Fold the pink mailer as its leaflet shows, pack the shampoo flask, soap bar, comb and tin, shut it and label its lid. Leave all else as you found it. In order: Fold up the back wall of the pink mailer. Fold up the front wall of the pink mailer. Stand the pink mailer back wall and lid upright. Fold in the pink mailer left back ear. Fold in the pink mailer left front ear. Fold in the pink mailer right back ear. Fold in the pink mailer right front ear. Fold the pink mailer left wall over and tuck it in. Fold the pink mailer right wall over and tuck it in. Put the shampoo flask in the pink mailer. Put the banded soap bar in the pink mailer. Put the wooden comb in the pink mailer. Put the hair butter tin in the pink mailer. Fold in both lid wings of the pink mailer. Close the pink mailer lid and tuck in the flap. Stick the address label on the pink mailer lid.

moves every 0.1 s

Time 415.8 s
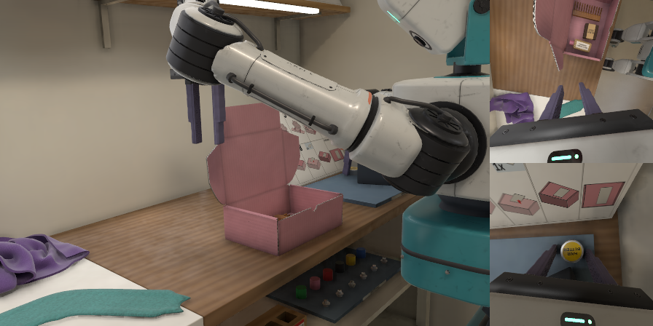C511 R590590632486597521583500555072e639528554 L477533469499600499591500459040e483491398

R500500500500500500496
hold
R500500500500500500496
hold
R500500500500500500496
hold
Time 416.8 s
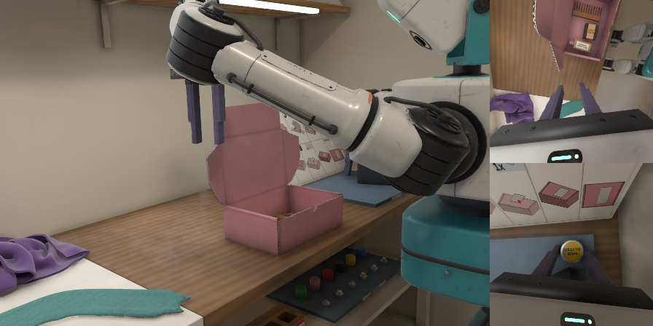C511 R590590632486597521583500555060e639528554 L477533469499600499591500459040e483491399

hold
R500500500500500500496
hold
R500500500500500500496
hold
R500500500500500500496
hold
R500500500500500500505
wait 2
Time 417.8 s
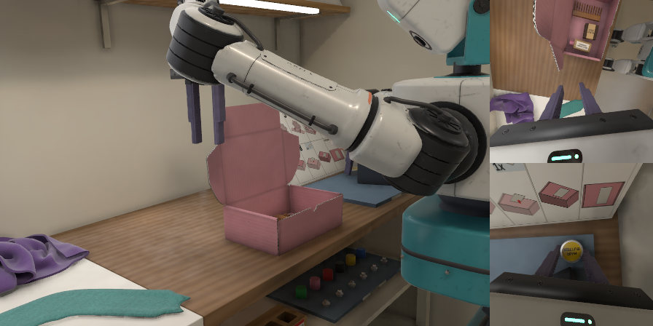C511 R590590632486597521583500555054e639528554 L477533469499600499591500459040e483491399

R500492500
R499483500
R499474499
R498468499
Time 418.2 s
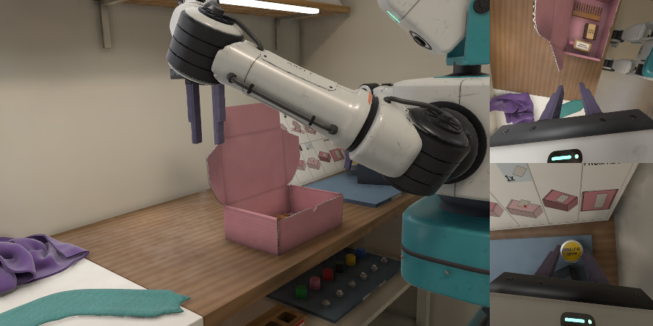C511 R590583631486597521583500555054e639525554 L477533469499600499591500459040e483491399

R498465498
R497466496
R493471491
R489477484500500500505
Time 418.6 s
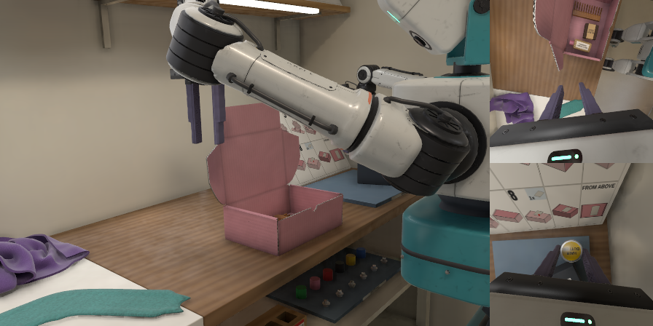C511 R588569629486597521583500555055e637520554 L477533469499600499591500459040e483491399

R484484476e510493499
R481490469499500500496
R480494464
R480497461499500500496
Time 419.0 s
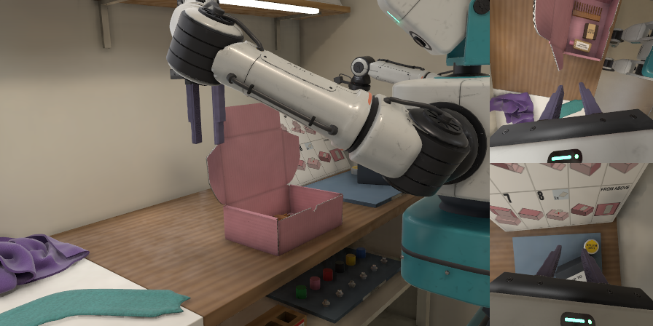C511 R581563619486597522583499555050e642519553 L477533469499600499591500459040e483491399

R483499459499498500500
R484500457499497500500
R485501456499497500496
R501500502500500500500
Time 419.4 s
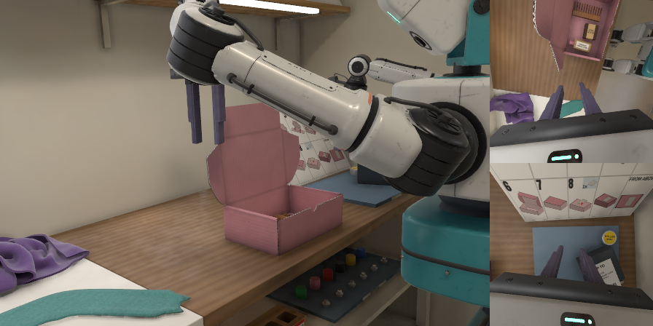C511 R573563598486597522582499558041e647520552 L477533469499600499591500459040e483491399

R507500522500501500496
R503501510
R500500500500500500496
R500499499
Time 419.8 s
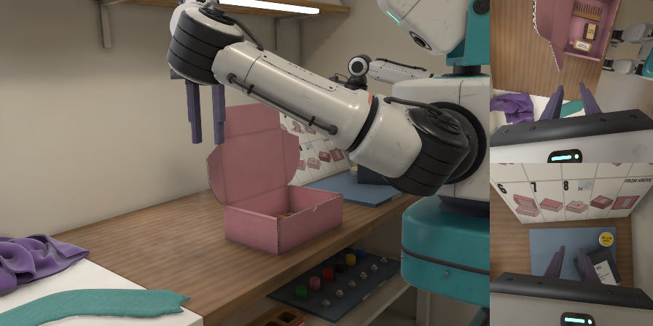C511 R575563603486597522582499557033e646520553 L477533469499600499591500459040e483491399

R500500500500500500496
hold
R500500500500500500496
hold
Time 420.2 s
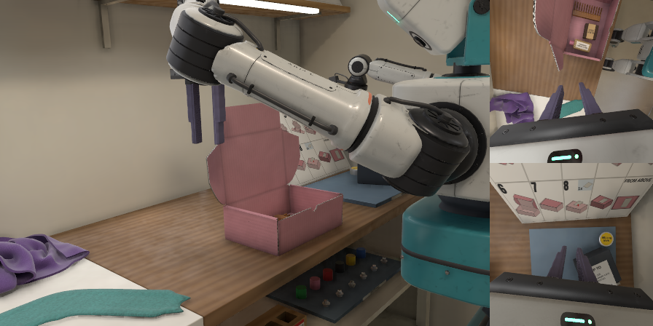C511 R575562603486597522582499557025e646520553 L477533469499600499591500459040e483491399

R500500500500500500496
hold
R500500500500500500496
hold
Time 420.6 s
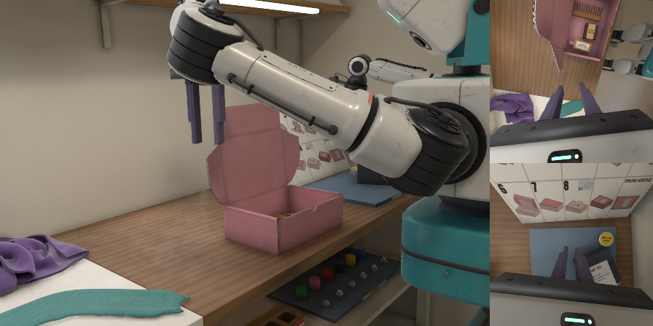C511 R575563603486597522582499557017e646520553 L477533469499600499591500459040e483491399

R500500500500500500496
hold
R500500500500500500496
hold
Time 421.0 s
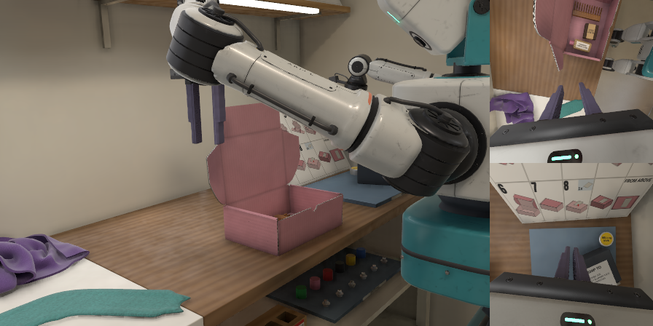C511 R575563603486597522582499557008e646520553 L477533469499600499591500459040e483491399

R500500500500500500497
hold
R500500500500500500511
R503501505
